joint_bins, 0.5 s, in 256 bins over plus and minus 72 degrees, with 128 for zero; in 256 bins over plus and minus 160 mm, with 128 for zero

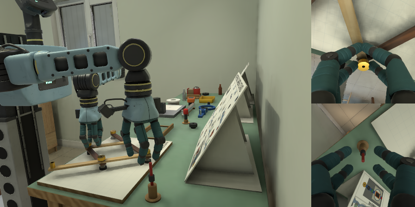R joints 87 42 -81 52 -97 94 56, 600 -373 114, 0 0 -100, -70 71 0, 35, tips 19 -26 131, 19 26 131, -19 26 131, -19 -27 131. L joints 83 -12 -95 80 -96 85 13, 351 -152 44, -1 0 -100, 19 -98 0, 0, tips 18 4 131, 19 -7 131, -19 -15 131, -19 17 131. Torso joints 631. Base. Camera 743 -838 326, -22 96 -20, 98 21 -5

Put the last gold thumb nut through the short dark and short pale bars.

128 128 128 128 128 128 128 80 128 128 128 128 128 128 128 128 128 128 128 128 129 125 127 125 129 128 91 0 128 128 128 128 128 128 128 128 128 128 128 128 128 128 128 128
